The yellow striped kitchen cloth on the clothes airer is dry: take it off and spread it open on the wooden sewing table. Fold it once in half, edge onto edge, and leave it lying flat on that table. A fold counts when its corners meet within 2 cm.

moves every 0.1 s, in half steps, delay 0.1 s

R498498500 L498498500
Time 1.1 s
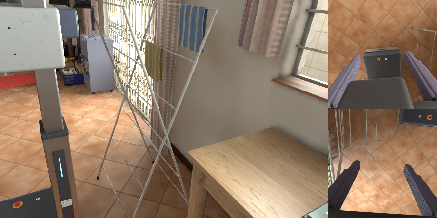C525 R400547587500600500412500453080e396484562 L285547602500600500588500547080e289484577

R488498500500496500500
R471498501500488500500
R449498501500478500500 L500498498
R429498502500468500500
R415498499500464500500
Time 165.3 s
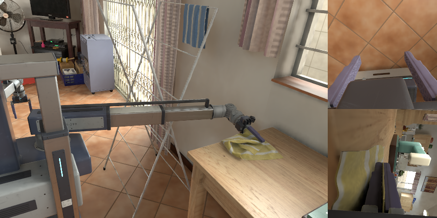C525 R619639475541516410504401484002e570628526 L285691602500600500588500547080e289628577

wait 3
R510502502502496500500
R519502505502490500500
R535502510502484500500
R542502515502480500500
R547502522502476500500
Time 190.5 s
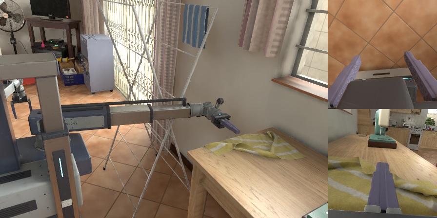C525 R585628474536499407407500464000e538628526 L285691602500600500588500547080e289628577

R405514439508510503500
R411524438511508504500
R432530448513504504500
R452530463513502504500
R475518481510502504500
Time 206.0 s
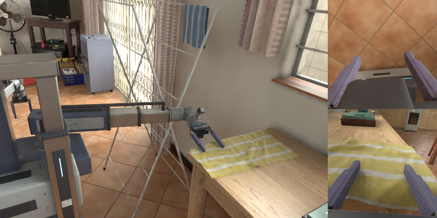C525 R562637461538514408407505463080e513628512 L285691602500600500588500547080e289628577

R464464530510484445468
R458474533519482438500
R458482531527484440500
R460490530531486440500
R463496528536488443500
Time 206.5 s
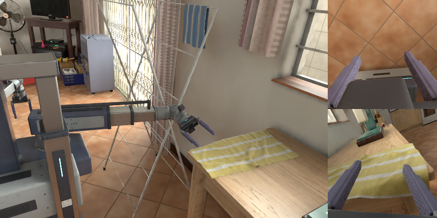C525 R553632468553506416427553458067e495628514 L285691602500600500588500547080e289628577

R461502526540490444500
R463506524542494446500
R464508522544496447500
R466510520545498449500
R469508517538500458500
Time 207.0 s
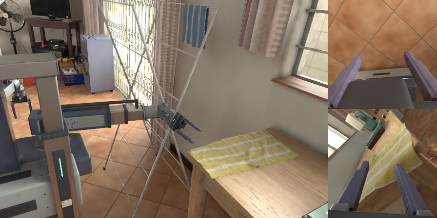C525 R544634474561509422463591481048e481628515 L285691602500600500588500547080e289628577

R478506510529500471500
R487504506515500484500
hold
hold
R500498500500500500500
hold
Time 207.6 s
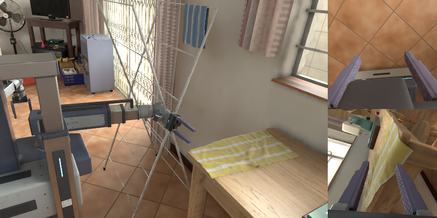C525 R541635476563511423476597494048e478628516 L285691602500600500588500547080e289628577

R500500498502502500500
R501506494504502503500
R502514490505502505500
R505522485509504508500
R507526481511506508500
R510526479511506508500
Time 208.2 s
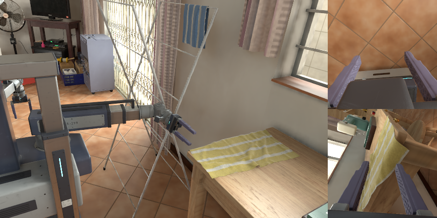C525 R542639474560517422472596499048e481628514 L285691602500600500588500547080e289628577

R508522477509504506500
R510518475509504506500
R511516473507504505500
R513512474
R511506473504502503500
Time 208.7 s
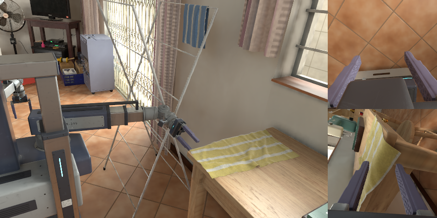C525 R545644468556526421467594507048e486628510 L285691602500600500588500547080e289628577

R510502477502502500500
R506498487
hold
hold
R498498500
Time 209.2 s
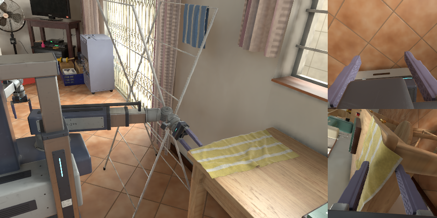C525 R547645464555527421467594509048e488628508 L285691602500600500588500547080e289628577

hold
R498496500
R498492500498500498500
R497486504494500497500
R497482506494500497500
R495482505495500495500
R495482505495500495500
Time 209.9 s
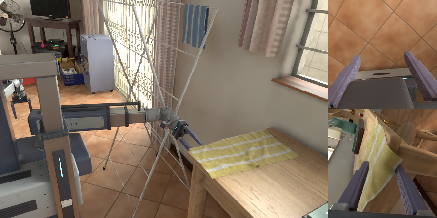C525 R547643465556523420469595505048e487628509 L285691602500600500588500547080e289628577

R495484507494500497460
R495488507496500497460
R495492505498500498460
hold
R498496502500500500460
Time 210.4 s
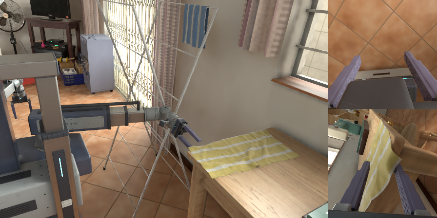C525 R546641466556520420471596503035e486628510 L285691602500600500588500547080e289628577

R498496502500500500464
hold
hold
hold
hold
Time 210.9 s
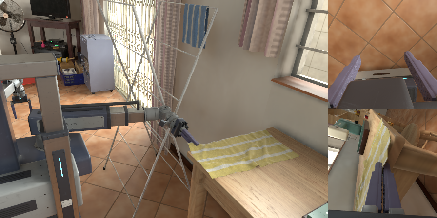C525 R546641466556520420471596503002e486628510 L285691602500600500588500547080e289628577

hold
R509478497487500504500
R519456497472500507500
R533430498453502512500
R542410501442502516500
R549400509434506519500
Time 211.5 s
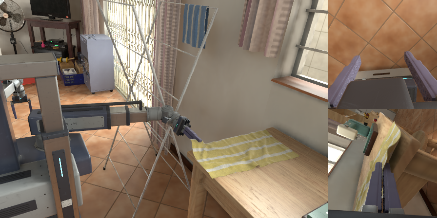C525 R550632466555506417465592483002e493628512 L285691602500600500588500547080e289628577

R550398515434510519500
R553400519433516521500
R559406522437518522500
R567416526441522522500
R572424531445524525500
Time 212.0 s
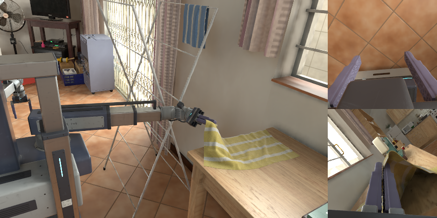C525 R564610470548470418446564445002e512628516 L285691602500600500588500547080e289628577

R579436534450526528500
R581448536456526529500
R585460537462524530500
R586472539468524533500
R590486540473520538500
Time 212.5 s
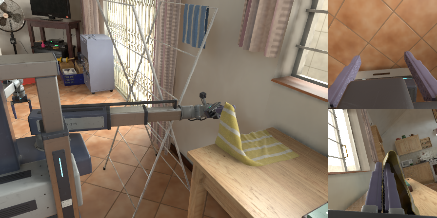C525 R584598479541451423422525442002e536628521 L285691602500600500588500547080e289628577

R592500542478516543500
R590516542484510548500
R590530542487506553500
R585544539490502557500
R579558536491498561500
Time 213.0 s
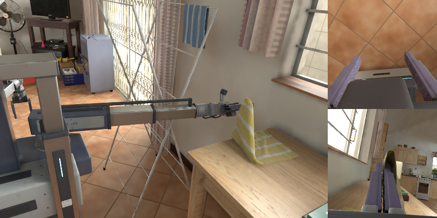C525 R607601489551456426415483451002e551628529 L285691602500600500588500547080e289628577

R567570532493492566500
R556578528492488568500
R543582524490486567500
R533582520488486567500
R524582516485484564500
